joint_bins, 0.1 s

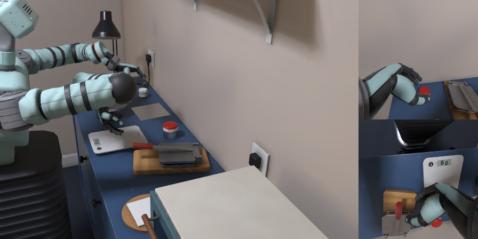R joints 107 42 -88 130 111 -120 30, 413 -105 136, 64 -65 -42, -5 50 -86, 42, tips 13 12 105, 17 66 105, 3 67 105. L joints 79 55 -49 125 71 -87 139, 525 33 238, 19 -65 -73, -97 -24 -4, 36, tips 13 -15 105, 18 -64 105, 3 -64 105. Torso joints 189. Camera 167 -1284 783, 33 82 -46, 93 -37 1

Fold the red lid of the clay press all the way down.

128 128 128 128 128 128 128 132 128 128 128 128 128 128 128 128 128 128 128 128 128 128 128 128 113 128 128 128 128 128 128 128 128 128 128
